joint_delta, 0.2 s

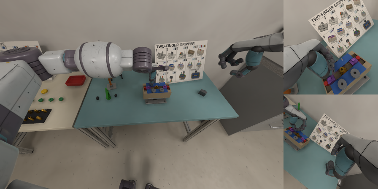R joints 124 77 -84 125 84 -67 25, 614 -298 300, 0 0 -100, 90 43 0, 13, tips 24 34 133, 26 82 135, 9 54 93. L joints 105 42 -87 122 44 -79 87, 674 32 132, 3 -12 -99, -100 -2 -3, 17, tips 21 -36 153, 33 -73 155, 9 -75 154. Torso joints 458. Base. Head 11 51. Camera 203 14 560, 62 12 -77, 18 -98 0

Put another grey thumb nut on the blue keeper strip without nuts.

R498500499499499501500501t500500500i499501500m500500500 L508543488480573677257485t502486496i498510497m500504499 T501 B500500500
